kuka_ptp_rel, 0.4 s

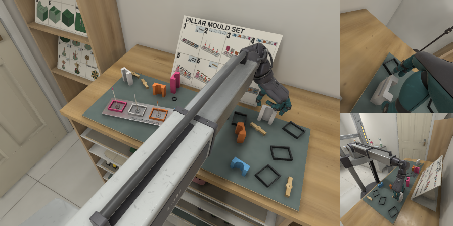R joints -11 85 273 -37 -83 90, 829 46 93, 0 0 -100, 27 -96 0, 67, tips 15 6 122, 24 89 123, 6 88 123, -8 32 78, -18 32 70. Torso joints 708. Base. Camera 158 -107 710, 46 49 -74, 70 -71 -3

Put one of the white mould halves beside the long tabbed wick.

PTP_REL {A1 0.00, A2 -1.11, A3 -0.1, A4 -0.33, A5 1.22, A6 0.61}
GRIP(46.3)
SET_thumb({thumb_x 0.1, thumb_y 4.4, thumb_z 0.1})
SET_index({index_x 0.0, index_y -10.1, index_z 0.1})
SET_middle({middle_x 0.0, middle_y -5.6, middle_z 0.1})
